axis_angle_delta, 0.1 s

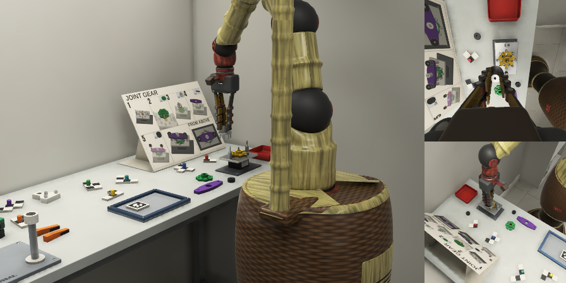R 561 -310 162, 0 0 -100, -100 -7 0, 18. Camera -707 1163 599, 65 -72 -25, -74 -67 -1

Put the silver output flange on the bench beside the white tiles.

position: 4.2 2.9 -1.7; rotation: 0.68 -0.73 0.02 0.3; gripper: 0.9
